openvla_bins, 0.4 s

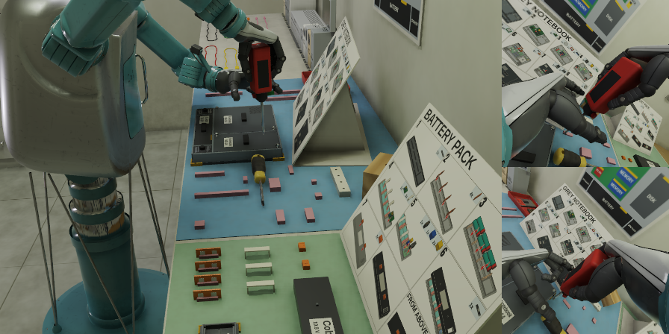R 29 -216 1300, 12 83 55, 93 -29 23, 35, tips 16 13 124, 21 63 126, 5 63 125. L 16 -173 1330, 34 52 -78, -94 19 -28, 62, tips 15 6 124, 15 -99 125, 6 -43 74. Base. Camera 624, -5 -89 -45

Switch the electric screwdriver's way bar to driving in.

128 128 128 128 128 128 54 128 128 128 128 128 128 128 128 128 129 129 127 128 128 128 165 128 128 128 128 128 128 128 128 128 128 128 128
